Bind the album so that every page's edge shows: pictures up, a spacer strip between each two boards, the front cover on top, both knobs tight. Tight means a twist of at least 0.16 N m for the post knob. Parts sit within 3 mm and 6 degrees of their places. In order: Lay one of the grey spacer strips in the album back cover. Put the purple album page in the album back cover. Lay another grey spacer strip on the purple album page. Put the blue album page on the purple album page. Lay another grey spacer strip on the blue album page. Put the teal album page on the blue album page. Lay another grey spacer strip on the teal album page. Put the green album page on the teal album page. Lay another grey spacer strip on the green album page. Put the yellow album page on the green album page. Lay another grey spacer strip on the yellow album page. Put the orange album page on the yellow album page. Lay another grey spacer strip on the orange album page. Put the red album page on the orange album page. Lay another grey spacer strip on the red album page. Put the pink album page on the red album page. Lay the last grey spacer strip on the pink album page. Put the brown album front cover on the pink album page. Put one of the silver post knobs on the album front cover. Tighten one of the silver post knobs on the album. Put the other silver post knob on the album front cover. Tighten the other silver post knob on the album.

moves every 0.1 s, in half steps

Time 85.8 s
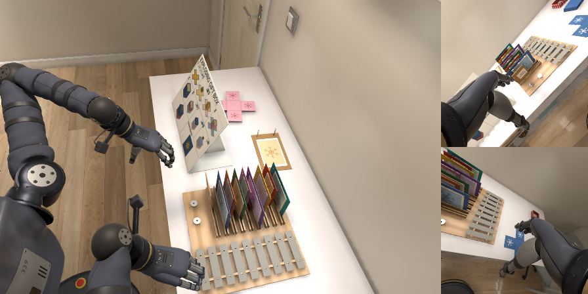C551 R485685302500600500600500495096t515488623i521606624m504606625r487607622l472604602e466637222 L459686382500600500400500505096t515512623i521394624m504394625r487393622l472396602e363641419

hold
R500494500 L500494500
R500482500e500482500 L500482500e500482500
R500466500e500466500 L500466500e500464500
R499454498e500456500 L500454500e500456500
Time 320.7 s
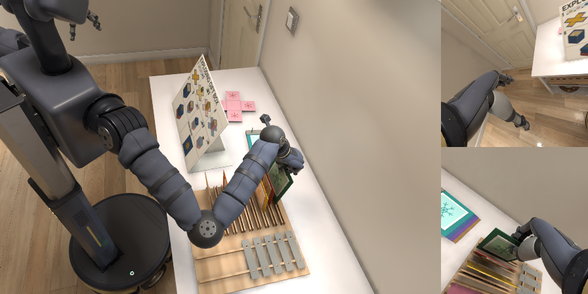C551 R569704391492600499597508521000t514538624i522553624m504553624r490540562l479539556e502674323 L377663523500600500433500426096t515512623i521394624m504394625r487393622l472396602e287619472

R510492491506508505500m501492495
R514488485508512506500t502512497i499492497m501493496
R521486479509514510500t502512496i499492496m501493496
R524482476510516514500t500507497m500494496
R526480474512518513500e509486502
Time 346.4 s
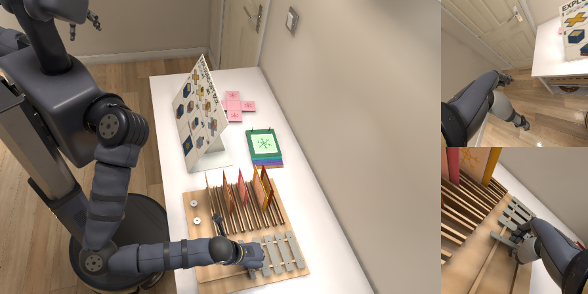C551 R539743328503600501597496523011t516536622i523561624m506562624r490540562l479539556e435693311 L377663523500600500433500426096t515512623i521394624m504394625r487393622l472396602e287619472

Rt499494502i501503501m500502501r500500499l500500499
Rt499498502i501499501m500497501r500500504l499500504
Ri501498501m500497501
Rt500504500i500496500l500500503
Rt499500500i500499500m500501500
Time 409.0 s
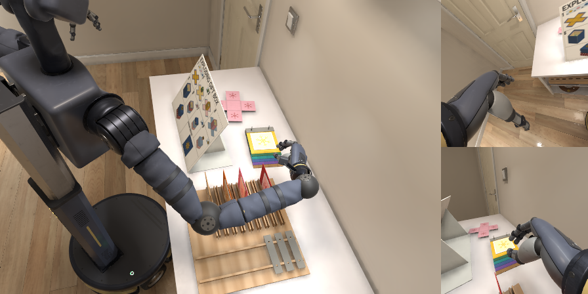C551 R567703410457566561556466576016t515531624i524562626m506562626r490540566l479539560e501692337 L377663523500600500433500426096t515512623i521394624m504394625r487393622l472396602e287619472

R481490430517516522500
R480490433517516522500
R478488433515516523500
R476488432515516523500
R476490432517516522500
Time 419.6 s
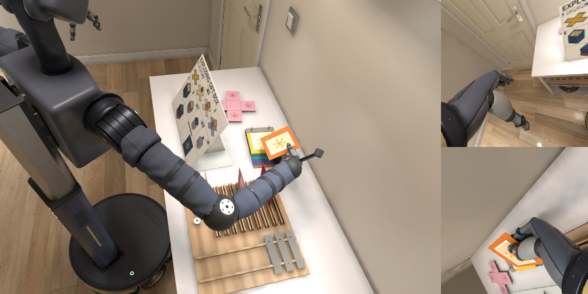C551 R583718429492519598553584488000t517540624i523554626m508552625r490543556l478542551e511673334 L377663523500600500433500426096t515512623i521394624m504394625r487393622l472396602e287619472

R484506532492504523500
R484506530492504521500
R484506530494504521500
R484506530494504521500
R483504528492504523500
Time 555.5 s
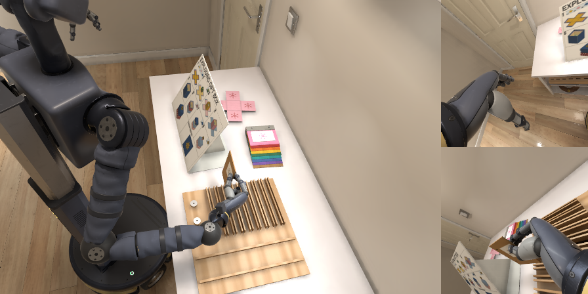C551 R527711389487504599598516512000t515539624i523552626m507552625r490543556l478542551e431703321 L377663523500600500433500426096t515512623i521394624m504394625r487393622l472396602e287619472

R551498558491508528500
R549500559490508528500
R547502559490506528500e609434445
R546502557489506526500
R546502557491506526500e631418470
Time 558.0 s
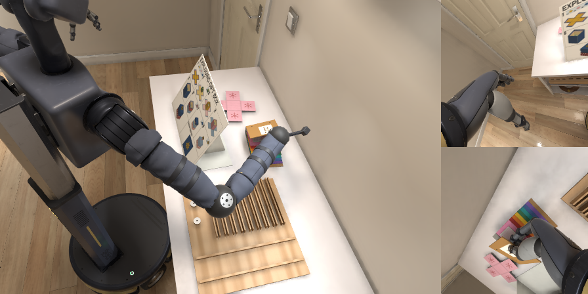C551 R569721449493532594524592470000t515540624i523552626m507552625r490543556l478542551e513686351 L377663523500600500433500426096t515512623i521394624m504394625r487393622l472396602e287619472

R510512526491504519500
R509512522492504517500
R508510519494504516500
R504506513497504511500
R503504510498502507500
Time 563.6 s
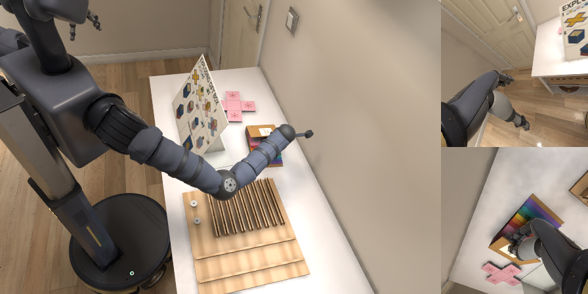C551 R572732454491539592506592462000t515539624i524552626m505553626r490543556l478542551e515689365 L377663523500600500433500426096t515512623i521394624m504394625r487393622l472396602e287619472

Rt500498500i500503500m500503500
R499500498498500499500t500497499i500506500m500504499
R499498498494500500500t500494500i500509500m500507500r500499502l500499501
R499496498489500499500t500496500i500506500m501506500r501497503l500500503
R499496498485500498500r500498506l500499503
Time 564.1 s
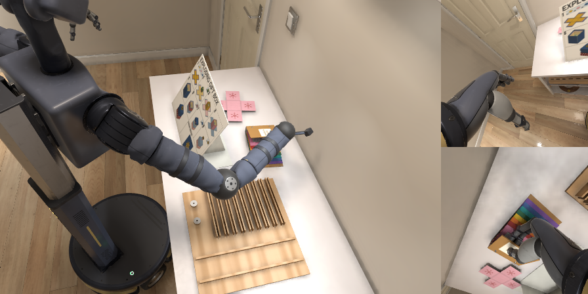C551 R571731454491543590507590457013t515533624i523561626m505560625r490541558l478541552e516688365 L377663523500600500433500426096t515512623i521394624m504394625r487393622l472396602e287619472

R501496496483500499500r500499504l501497504
R500498494480500497500l501498505
R502502491479500498500r500500502
R502502491479500498500r500500502
R502484487479500498500r500500502l500500502
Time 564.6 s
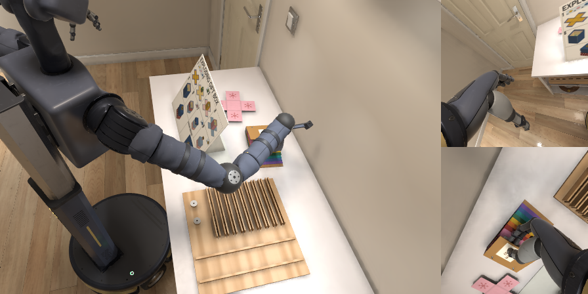C551 R572732451492559581508581442014t515532624i523561626m506561625r490540563l479539558e518685369 L377663523500600500433500426096t515512623i521394624m504394625r487393622l472396602e287619472

R503460482479500498500r500500502
R502448485480500497500r500500502
R500452492485500498500r500500502
R501466496489500499500
R501478498491500498500
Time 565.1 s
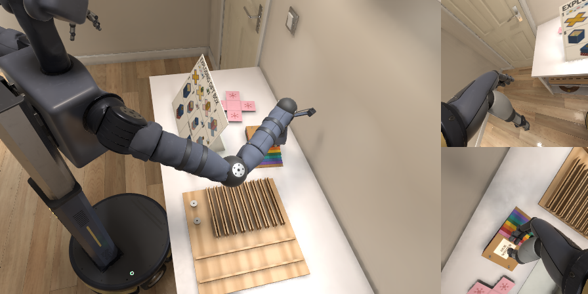C551 R572722448494571570510571430014t515532624i523561626m506561625r490540566l478539560e521679371 L377663523500600500433500426096t515512623i521394624m504394625r487393622l472396602e287619472

R500490500
hold
hold
hold
Re493520511
Re483536522
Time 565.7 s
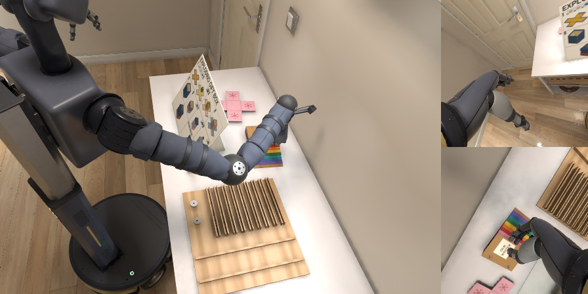C551 R572720448494572569510569428014t515532624i523561626m506561625r490540566l478539560e521680373 L377663523500600500433500426096t515512623i521394624m504394625r487393622l472396602e287619472

Re479540527
Re479536529
Re479534533
Re479532535
Re478530538
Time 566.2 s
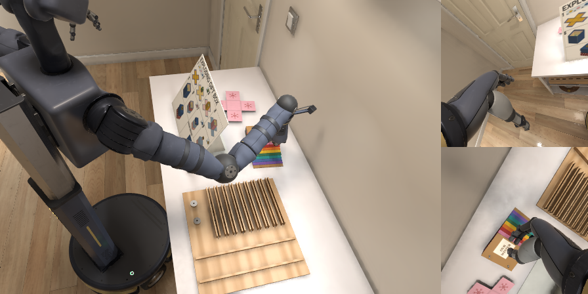C551 R572720448494572569510569429014t515532624i523561626m506561625r490540566l478539560e515690381 L377663523500600500433500426096t515512623i521394624m504394625r487393622l472396602e287619472

Re484522530
hold
hold
R500498500500498500500t500499500i500501499m501501500
R499496498501494498500t500490500i500510499m501510500
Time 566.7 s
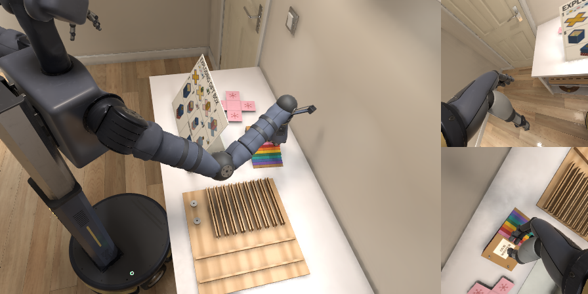C551 R572720448493572569510569429014t515532624i523561626m506561625r490540566l478539560e513692384 L377663523500600500433500426096t515512623i521394624m504394625r487393622l472396602e287619472

R498496494501490496500t500487500i500513500m500513500
R498496492502486493500
R497494488503482491500
R498492486503476489500
R495492485502472487500
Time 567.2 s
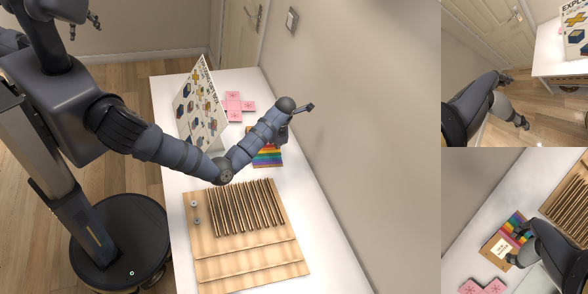C551 R571719445488571569526569433040t515520624i523574626m506574625r490540566l478539560e513693379 L377663523500600500433500426096t515512623i521394624m504394625r487393622l472396602e287619472

R495490485504472486500
R495490485504470486500
R497490484502470487500
R496492487502470487500
R498490486504470486500
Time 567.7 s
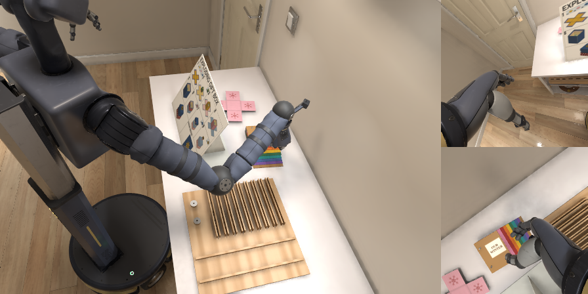C551 R570716441479572566551566445040t515519624i523574626m506574625r490540566l478539560e512694371 L377663523500600500433500426096t515512623i521394624m504394625r487393622l472396602e287619472

R498490486504470486500
R498488486504470484500
R495488485504470484500
R495488485504470486500
R496490487504470486500
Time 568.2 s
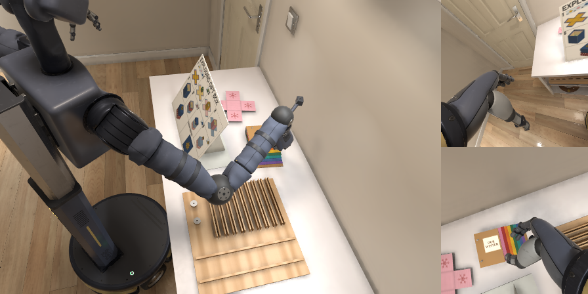C551 R569713437471573562573559465040t515519624i523574626m506574625r490540566l478539560e512693362 L377663523500600500433500426096t515512623i521394624m504394625r487393622l472396602e287619472

R496490487504472486500
R496488487504472486500
R496490487502470487500
R496490487502470487500
R495488485504470486500
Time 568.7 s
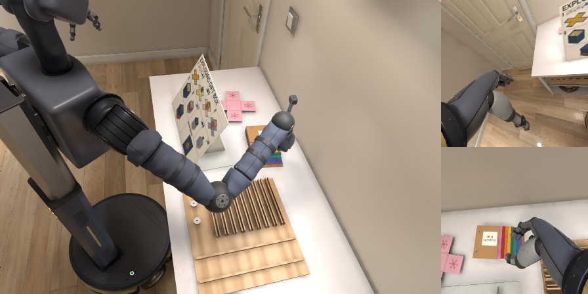C551 R567711434464576555586549488040t515519624i523574626m506574625r490540566l478539560e511692355 L377663523500600500433500426096t515512623i521394624m504394625r487393622l472396602e287619472

R496488487504470486500
R496490487504470484500
R496490487504470484500
R495492485502470487500
R495490485504472486500
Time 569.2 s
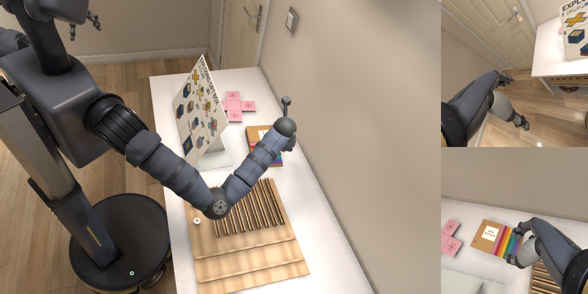C551 R566708430460579546592537515040t515519624i523574626m506574625r490540566l478539560e510690349 L377663523500600500433500426096t515512623i521394624m504394625r487393622l472396602e287619472

R494490485504472486500
R494488487504470486500
R494490485502470487500
R489490483502470487500
R479494479500470485500
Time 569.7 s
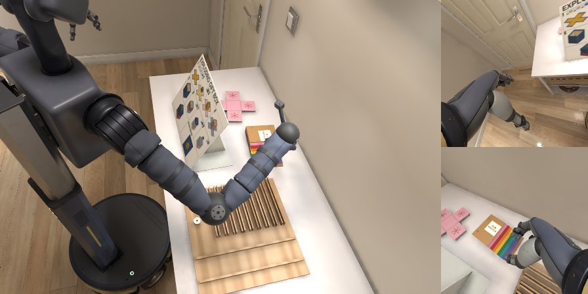C551 R564706425459583538588525541040t515519624i523574626m506574625r490540566l478539560e508689344 L377663523500600500433500426096t515512623i521394624m504394625r487393622l472396602e287619472

R464498471496470487500
R446502464494472487500
R433506457492472486500
R425512451488472487500
R420514449486474488500
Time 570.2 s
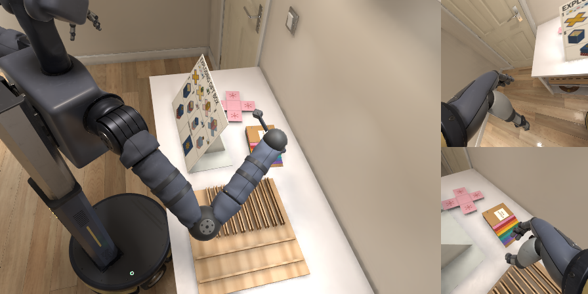C551 R550707415463590521577517562040t515519624i523574626m506574625r490540566l478539560e500688332 L377663523500600500433500426096t515512623i521394624m504394625r487393622l472396602e287619472

R418516449488474487500
R421520452490472488500
R427522459493470490500
R438524466497468488500
R447524470499468490500
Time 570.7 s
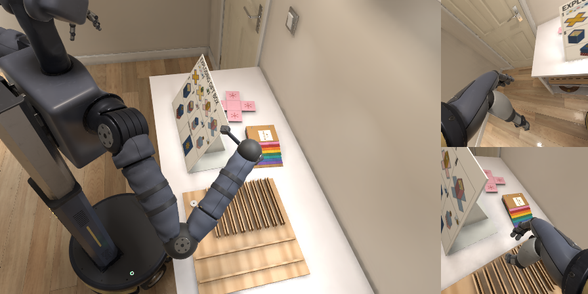C551 R530712402471596506560513579040t515519624i523574626m506574625r490540566l478539560e485693322 L377663523500600500433500426096t515512623i521394624m504394625r487393622l472396602e287619472

R454524472502468491500
R454524472502468491500
R453526474503468491500
R455526474503468491500
R457524475504468493500
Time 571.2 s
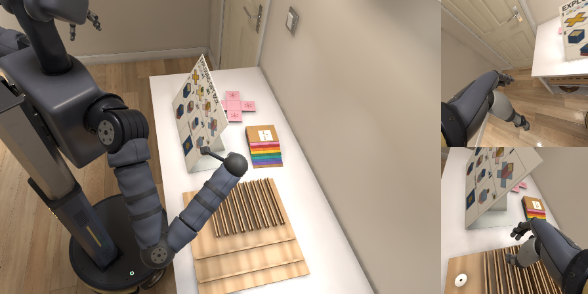C551 R518719395480598501535507593040t515519624i523574626m506574625r490540566l478539560e470696317 L377663523500600500433500426096t515512623i521394624m504394625r487393622l472396602e287619472

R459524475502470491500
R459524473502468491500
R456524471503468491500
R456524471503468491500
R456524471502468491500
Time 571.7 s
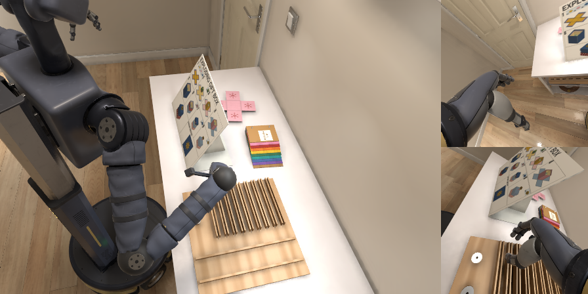C551 R507726387489599499507502600040t515519624i523574626m506574625r490540566l478539560e456696313 L377663523500600500433500426096t515512623i521394624m504394625r487393622l472396602e287619472

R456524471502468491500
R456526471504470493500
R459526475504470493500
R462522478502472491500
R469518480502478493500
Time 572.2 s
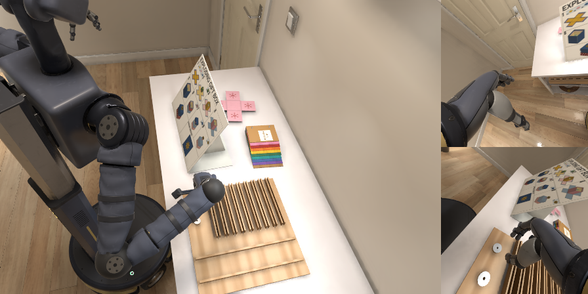C551 R496732380497600499480500598040t515519624i523574626m506574625r490540566l478539560e444693310 L377663523500600500433500426096t515512623i521394624m504394625r487393622l472396602e287619472

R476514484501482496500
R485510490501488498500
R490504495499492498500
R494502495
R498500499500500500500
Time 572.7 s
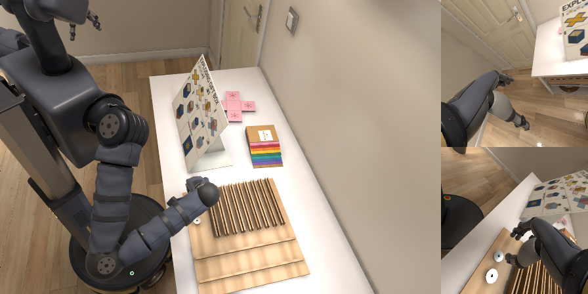C551 R492734378500600500469500595040t515519624i523574626m506574625r490540566l478539560e440691309 L377663523500600500433500426096t515512623i521394624m504394625r487393622l472396602e287619472

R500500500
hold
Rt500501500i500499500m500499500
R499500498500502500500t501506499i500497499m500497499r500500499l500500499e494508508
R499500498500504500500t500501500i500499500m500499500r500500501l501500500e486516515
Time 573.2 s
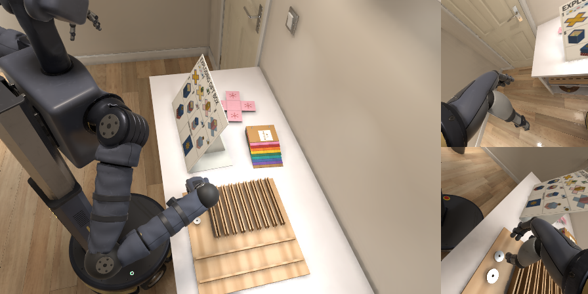C551 R491734377500600500471500596035t515522624i523572625m506572625r490540566l478539559e439691309 L377663523500600500433500426096t515512623i521394624m504394625r487393622l472396602e287619472

R501502496500510500500t500505500i500497500m500498500r500500499l500500499e476520518
R500504492500514500500t500499500i501500500m500500501r500500501l501500500e470518517
R499504490500520500500t500499500
R499504488500524500500i500501500l500500501
R499504488500526500500
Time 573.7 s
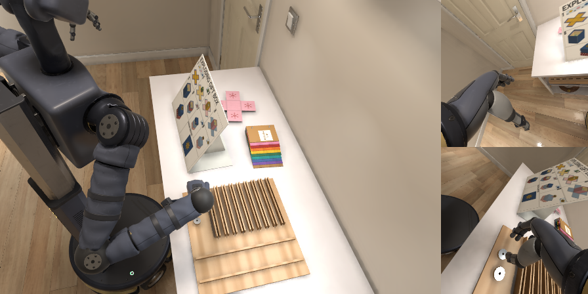C551 R491735375500600500487500599036t515522624i524572625m506572626r490540566l479539560e431695313 L377663523500600500433500426096t515512623i521394624m504394625r487393622l472396602e287619472

R499504488500526500500m500500499
R500504487500526500500
R500506485500526500500
R500504485500526500500e466492506
R500504487500524500500
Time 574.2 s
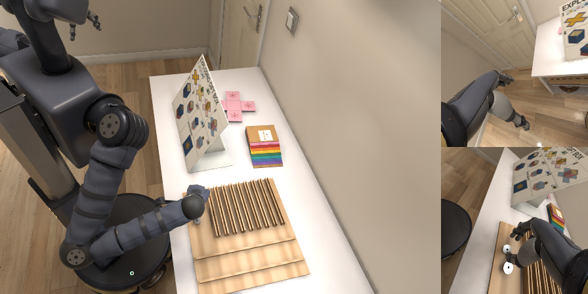C551 R491737371500600500512500599036t515522624i524572625m506572625r490540567l479539560e421694316 L377663523500600500433500426096t515512623i521394624m504394625r487393622l472396602e287619472

R499506490500522500500
R500508494500518500500
R501510496498512501500
R501512498500508500500
R499512498500506500500
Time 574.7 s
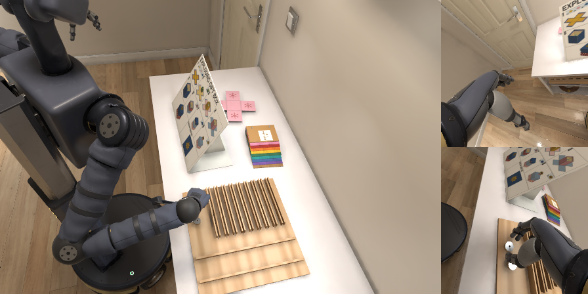C551 R491739370500600500524500597036t515522624i524572625m506572625r490540567l479539560e416694319 L377663523500600500433500426096t515512623i521394624m504394625r487393622l472396602e287619472

R499512498500506500500
R499514498499506498500
R500514500499506498500
R500512500500504500500
R500510500500504500500
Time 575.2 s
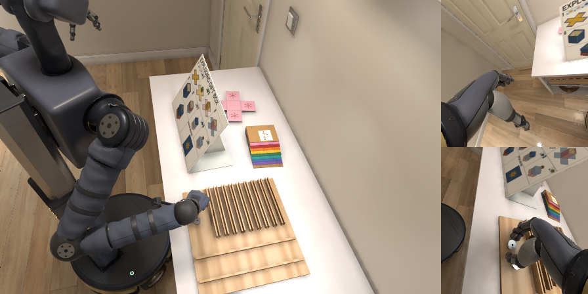C551 R491742370500600500529500596036t515522624i524572625m506572625r490540567l479539560e413695321 L377663523500600500433500426096t515512623i521394624m504394625r487393622l472396602e287619472

R500508500
hold
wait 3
Rt500504500i500495500m500496500
hold
Rt500504500i500495500m500496500
